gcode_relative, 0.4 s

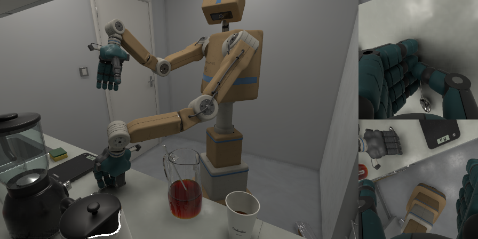R 638 85 392, 15 33 -93, 38 -89 -26, 156, tips 0 -96 181, 43 93 184, 14 93 184, -14 93 184, -43 93 184. L 663 350 22, 24 -34 -91, -54 73 -41, 0, tips 0 2 173, 43 -11 182, 14 -11 182, -14 -11 182, -43 -11 182. Camera 515 1084 527, -19 -92 -33, -98 21 -4

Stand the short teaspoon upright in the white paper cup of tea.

T1 G91 G1 X-0.2 Y-0.4 Z0.2
T2 G91 G1 X-5.8 Y16.5 Z55.6 A-5.3 B0.8 C1.5 S0.0
T2 M100 (index) 0.0 3.5 -1.2
T2 M100 (middle) 0.0 3.5 -1.2
T2 M100 (ring) 0.0 3.5 -1.2
T2 M100 (little) 0.0 3.4 -1.2
